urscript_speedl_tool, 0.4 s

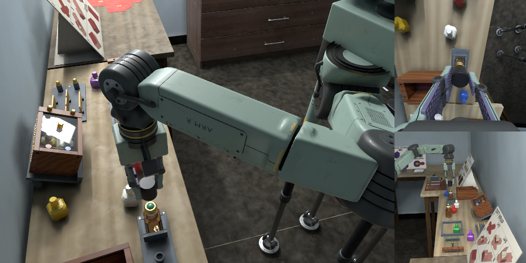R -97 522 401, 0 100 0, 94 0 33, 32. Camera 699, 0 69 72, 100 0 0

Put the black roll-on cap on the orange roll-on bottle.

speedl(in_tool([-0.012, -0.001, 0.030, 0.00, 0.00, -0.52]), a=5)
rq_move(200)
